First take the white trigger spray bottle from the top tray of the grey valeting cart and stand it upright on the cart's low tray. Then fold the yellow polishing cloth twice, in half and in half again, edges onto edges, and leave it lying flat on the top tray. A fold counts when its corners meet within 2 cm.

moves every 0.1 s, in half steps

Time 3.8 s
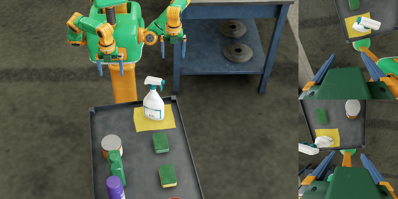C548 R458783547500600501400500503080e423736582 L526781573500600499400500503080e536739620

R497500503 L497500503
R500488503496500496500 L496498499499506501500
R504468504487500491500 L495496493496514504500
R506448505481500485500e474480522 L492494488495522509500
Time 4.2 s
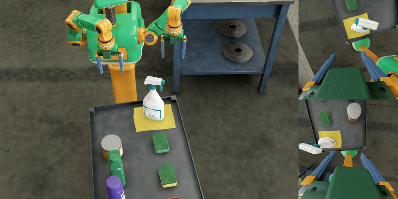C548 R459778547505600494400505502080e421735584 L526781571497600498401497510080e537740619

R510434507475500483500 L490494485492530512500
R512428505472500480500 L488494483489534512500
R512428505474500478500 L489494482489534512500
R510426507474500478500e474486525 L489492482491534513500
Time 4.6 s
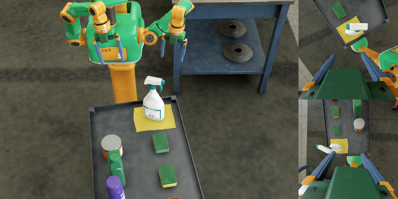C548 R462762548519595475402520500080e415730591 L524779567486599494407489535080e541743616

R510428504472500480500e477490519 L489492482491534513500
R509438502478500482500e482494513 L489494482491534513500
R507454504484500488500e487496505 L488494483491534513500
R503472503491500492500e493498502 L488496483489534512500
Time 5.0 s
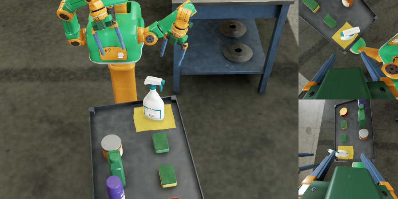C548 R464750548529587461405530496080e411728594 L522778563474596493421483559080e543745612

R500490503496500496500e497500500 L488498483489534512500
L490498485492534512500
L490500485492534512500
R496500502 L488504483489532512500
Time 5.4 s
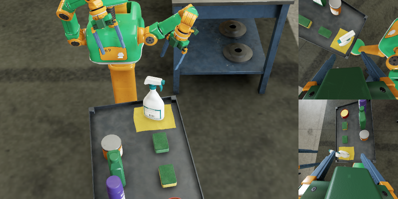C548 R464750548530587460405531496080e411728594 L520778559464593495441481578080e545747607

L490506485489532512500
R497500503 L491506486491534513500
L488508486491534513500
L488510486491532513500
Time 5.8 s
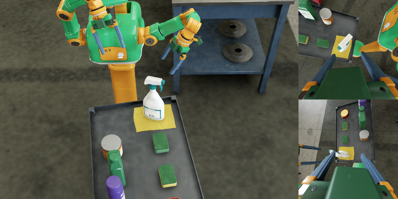C548 R464750548530587460405531496080e411728594 L518780556454589499465482592080e546750602

L491512486491532513500
L491514486489534512500
L491518486489534512500
L490518488491534513500
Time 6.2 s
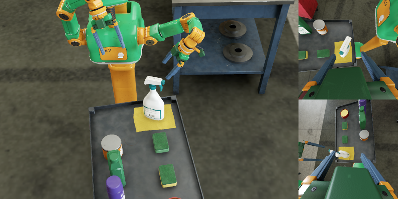C548 R464750548530587460405531496080e411728594 L516783552446584507491486599080e546752596

L490518488491532513500
L491518486489532512500
L492518488489534512500
L491520489490534510500
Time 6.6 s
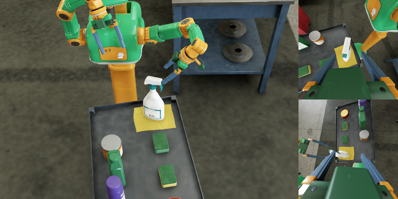C548 R464750548530587460405531496080e411728594 L515787549441579516518493598080e544753589

L491518489490532510500
L494514492492526509500
L494510495493516507500
L496506499496508504500
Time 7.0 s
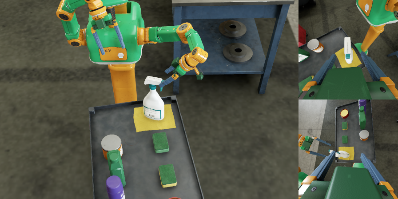C548 R464750548530587460405531496080e411728594 L513791546439576523535500594080e541755583

hold
hold
hold
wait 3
R496500504 L496498504
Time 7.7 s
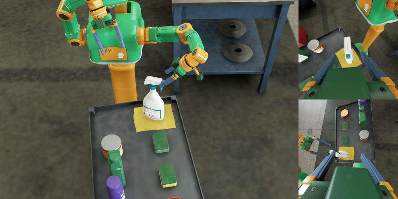C548 R464750548530587460405531496080e411728594 L513791546439576523535500594080e541756582

hold
R496500504
hold
hold
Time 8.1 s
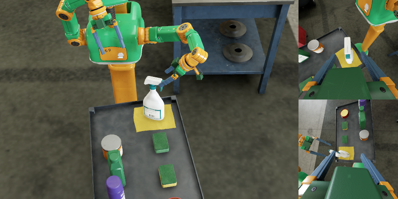C548 R464750549530587460405531496080e410728594 L513790547439576523535500594080e541755583

L482518508500502500500
L467538513500504500495
L461544516
L462542517500502500493
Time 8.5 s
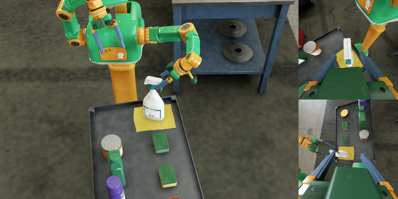C548 R464750549530587460405531496080e410728594 L507798549439576524537500593068e544757585

L462542517
L464542516499500499494
L467538513
L472532512
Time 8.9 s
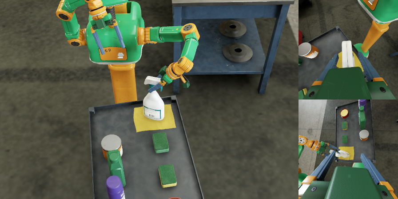C548 R464750549530587460405531496080e410728594 L500807552440576525537499593062e546760587

L482518508
L493506505
hold
L497500503499500501460
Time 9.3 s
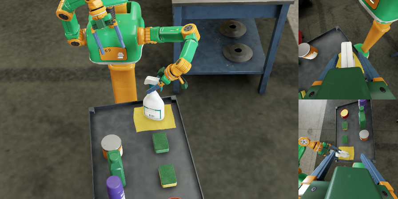C548 R464750549530587460405531496080e410728594 L499809552440576524537500593062e547761588

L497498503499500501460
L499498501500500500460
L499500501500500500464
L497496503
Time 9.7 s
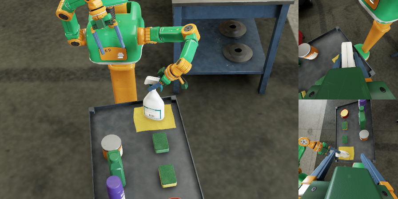C548 R464750549530587460405531496080e410728594 L499808552439576524537500593033e547761588

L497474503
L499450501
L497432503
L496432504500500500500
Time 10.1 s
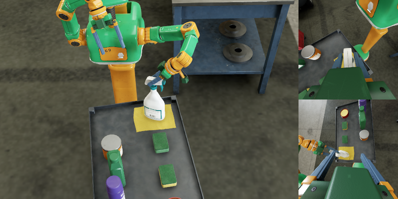C548 R464750549530587460405531496080e410728594 L499798552439576524537500593034e546758588

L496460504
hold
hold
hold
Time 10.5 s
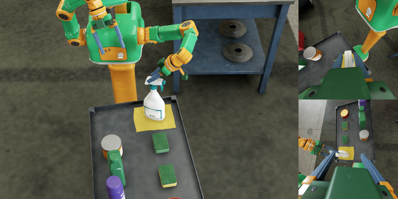C548 R464750548530587460405531496080e410728594 L499795552439576524537500593034e544756588

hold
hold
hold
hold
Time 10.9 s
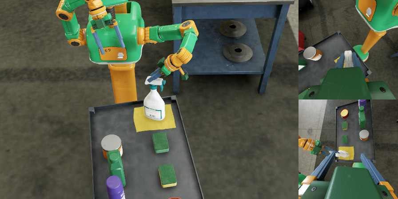C548 R464750549530587460405531496080e410728594 L499795552439576524537500593024e545756588

hold
L499500501500500500536
hold
hold
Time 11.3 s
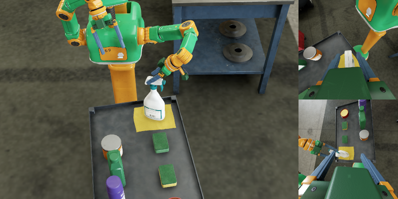C548 R464750549530587460405531496080e410728594 L499795552439576524537500593052e544756588

hold
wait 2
L497506503
L499524501
L500538503
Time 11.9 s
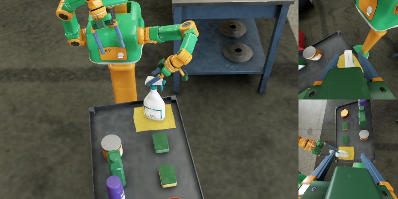C548 R464750549530587460405531496080e410728594 L499797552439576524537500593060e545757588

L500544503
L500544503
L500542503
L499532504
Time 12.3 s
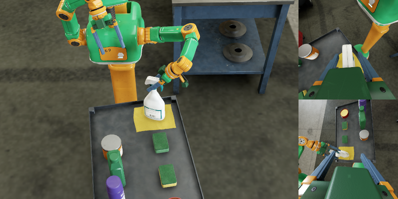C548 R464750549530587460405531496080e410728594 L499807552439575525537500593060e547760588

L499514504
hold
hold
L499500501499500499460
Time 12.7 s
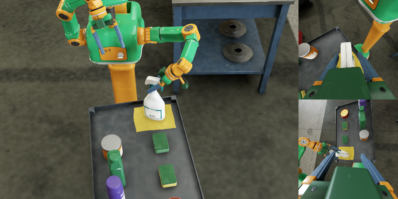C548 R464750549530587460405531496080e410728594 L499808552439576524537500593060e547761588

L499500501499500499460
L497500503500500500460
L497500503500500500466
hold
hold
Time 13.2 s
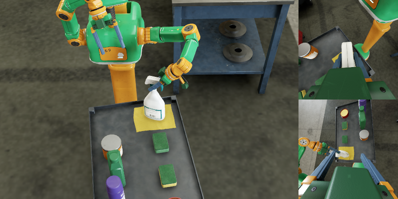C548 R464750549530587460405531496080e410728594 L499809552439576524537500593033e547761588

L497488503
L497464503
L496440502
L497426503
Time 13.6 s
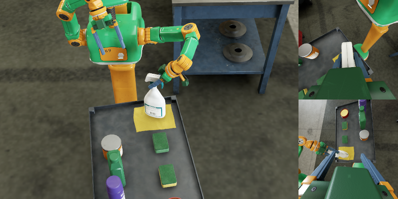C548 R464750548530587460405531496080e410728594 L500802552440576524537499593033e546759588

L496436504
L494466503
hold
hold
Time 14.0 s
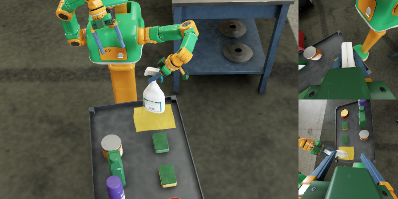C548 R464750549530587460405531496080e410728594 L499794552440576524537500593033e545756588

L500496503
L509494505500494500500
L526494510500486500500
L547496514500476500500
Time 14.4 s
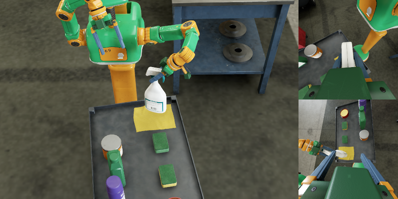C548 R464750548530587460405531496080e410728594 L502794552439576521532500595033e547758591

L564496516500470500500
L571496517501466501500
L574496517501464501500
L568498514500466500500
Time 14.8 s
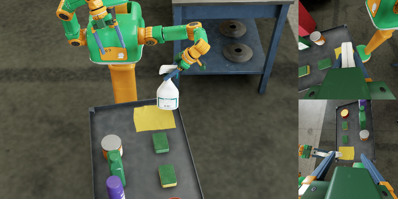C548 R464750549530587460405531496080e410728594 L518794555435576504507500600033e553767600

L557498515500472500500
L547496514501476501500
L541496511501480501500e502514513
L534496510500484500500e501500517
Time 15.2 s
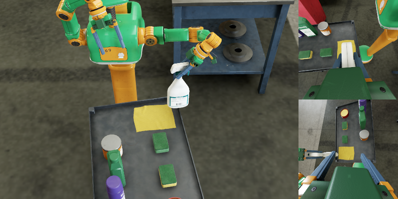C548 R464750548530587460405531496080e410728594 L529794556435576493489500599033e554774604

L529496510499486499500e502492515
L526496510501486499500e499492516
L527498512501486499500
L532498513500484500500
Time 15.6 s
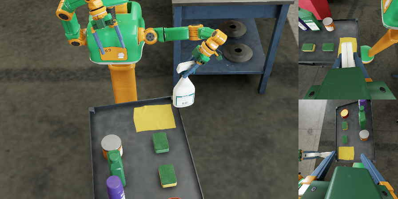C548 R464750548530587460405531496080e410728594 L537794557436576486477499597032e554772606

L549496515499474499500
L567500519500466497500e495474528
L574518523503466497500e493480526
L569542520501468499500e497494521
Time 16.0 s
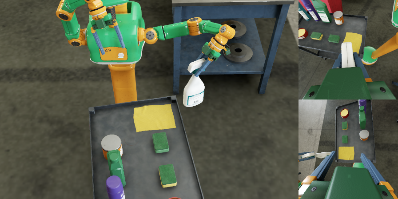C548 R464750549530587460405531496080e410728594 L551796560441575471456500590032e554768612

L544570514503478497500
L517592511
L499602510
L493598510
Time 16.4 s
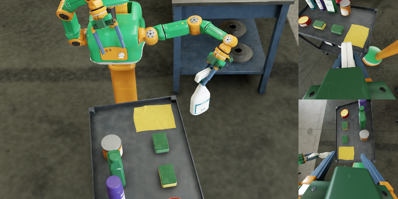C548 R464750548530587460405531496080e410728594 L558815560444575464447501585033e554771617

L493576510
L496552510
L498524509
L497504506
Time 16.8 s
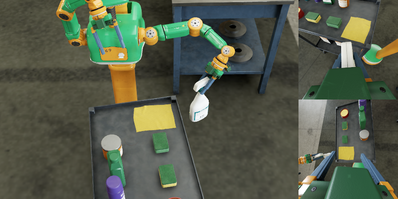C548 R464750548530587460405531496080e410728594 L558828561445576466447500585032e554773616

hold
hold
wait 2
L494494503
hold
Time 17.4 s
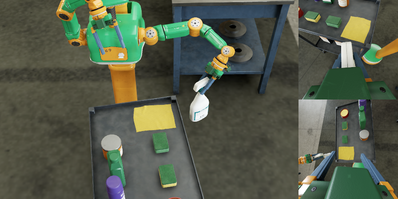C548 R464750548530587460405531496080e410728594 L558828561445576466447500585032e554773616

hold
hold
R496502504
R496506504 L496500504
R494512503e506514500 L496508504e500516500
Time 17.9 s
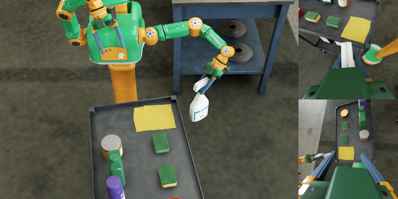C548 R464750548530587460405531496080e409728594 L558829561445576466447500585032e554773616

R494520503e510524498 L497516503e500526500
R496528504e510532498 L497520503e501532499
R497532503e507534498 L497526503e501536499
R496538504e504538498 L497534503e501540499
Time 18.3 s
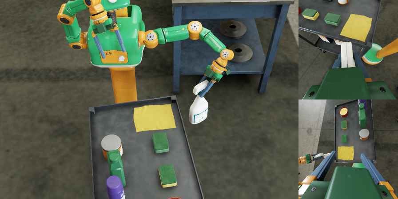C548 R464756548530587460405531496080e410734594 L558834561445576466447500585032e554779616

R496544504e500540500 L496540504e500542497
R494552503e496542499 L496544504e501544496
R494548503e499542499 L497542503e501544496
R496544504e504542498 L497538503e500542497
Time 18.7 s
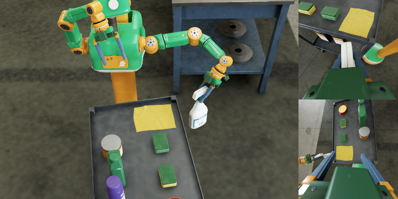C548 R464766548530587460405531496080e408743594 L558845561445576466447500585032e554788616

R496540504e507542498 L499534504e501542499
R496542504e504542498 L499536504e501544499
R496540504e506542500 L497534503e501542499
R496540504e507542498 L496534502e501542499
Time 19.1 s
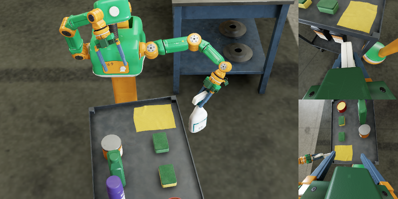C548 R464775549530587460405531496080e408752594 L558854561445576466447500585032e554797616

R494542503e506542500 L496536504e501542499
R496544502e504542498 L497538503e500544497
R497540503e507542498 L499536504e500542497
R496538504e507542498 L497534503e501542499
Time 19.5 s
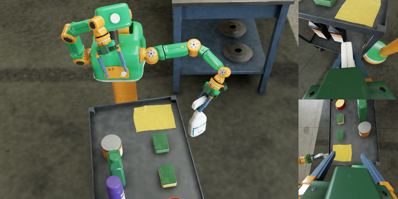C548 R464784548530587460405531496080e408761594 L558863561445576466447500585032e554806616

R496542504e504542498 L497536503e501542499
R496542504e504542498 L497536503e501542499
R497540503e507542498 L497534503e501542499
R497540503e507542498 L497534503e500542500
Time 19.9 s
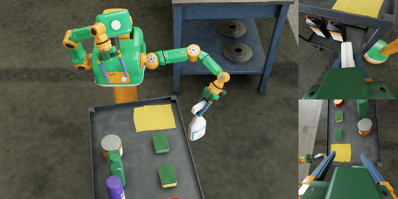C548 R464793549530587460405531496080e408770594 L558872561445576466447500585032e554815616

R494542503e503542500 L497538503e501542499
R494542503e503542500 L497538503e500542497
R497540503e506542500 L499534504e501542499
R497540503e507542498 L499534504e500542500
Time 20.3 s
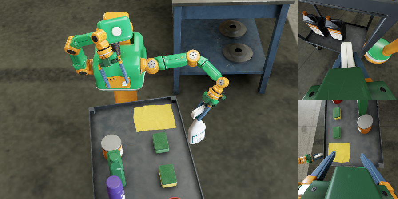C548 R464802548530587460405531496080e408779594 L558881561445576466447500585032e554824616

R497542503e504542498 L497538503e501542499
R496542504e504542498 L497536503e501542499
R496540504e506542500 L497534503500500500500e501542499
R496540502e506542500 L497536503e501542499
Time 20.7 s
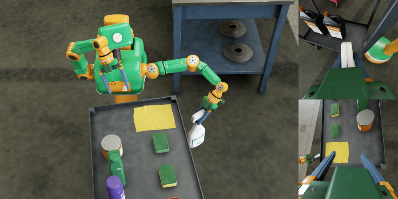C548 R464811549530587460405531496080e408788594 L558890561445576466447500585032e554833616

R496540502e507542498 L497534503e501542499
R497540503e506542500 L499534504e501542499
R496542504e504542498 L497536503e501542499
R496542504e504542498 L499536501e500544497
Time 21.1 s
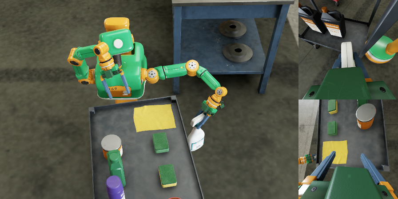C548 R464819548530587460405531496080e408797594 L558897561445576466447500585032e554842616

R497542503e504542498 L499538501e500544497
R497542503e506542500 L497536503e501542499
R497542503e506542500 L497536503e500542500
R497540503e506542500 L499534504e501542499
